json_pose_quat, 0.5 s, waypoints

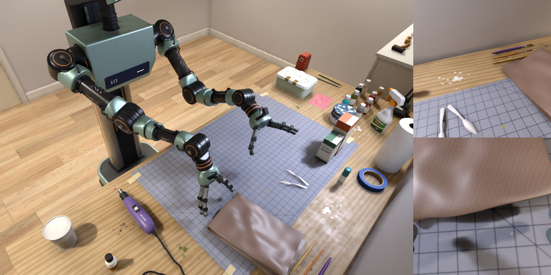R 768 -66 47, 50 0 -86, -3 -100 -1, 126, tips 0 -75 146, 12 74 146, -12 74 147. L 812 194 199, 92 -21 -34, -27 -95 -14, 126, tips 0 101 126, 12 -102 129, -12 -102 129. Camera 1114 -515 916, -49 52 -70, 70 71 4
{"right": {"position": [0.768, -0.066, 0.047], "rotation": [0.004, -0.965, 0.015, -0.260], "gripper": 0.126, "thumb": [0.000, -0.075, 0.146], "index": [0.012, 0.074, 0.146], "middle": [-0.012, 0.074, 0.147]}, "left": {"position": [0.812, 0.194, 0.199], "rotation": [0.022, 0.804, -0.153, 0.574], "gripper": 0.126, "thumb": [0.000, 0.101, 0.126], "index": [0.012, -0.102, 0.129], "middle": [-0.012, -0.102, 0.129]}}

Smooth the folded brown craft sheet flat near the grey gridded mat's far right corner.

{"right": {"position": [0.717, -0.129, 0.132], "rotation": [-0.017, -0.971, -0.005, -0.237], "index": [0.012, 0.074, 0.147]}, "left": {"thumb": [0.000, 0.102, 0.125], "index": [0.012, -0.103, 0.128], "middle": [-0.012, -0.102, 0.128]}}
